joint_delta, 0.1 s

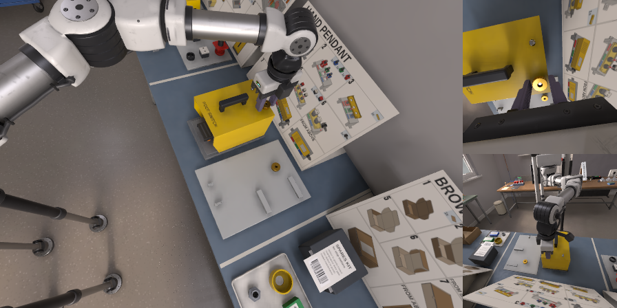R joints -36 97 92 59 84 91 -118, 897 71 154, 1 0 -100, 100 9 1, 35. Torso joints 641. Base. Camera 586 -208 652, 28 32 -91, 90 -41 14

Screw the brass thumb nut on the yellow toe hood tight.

R502505509497490497228465 B500500500
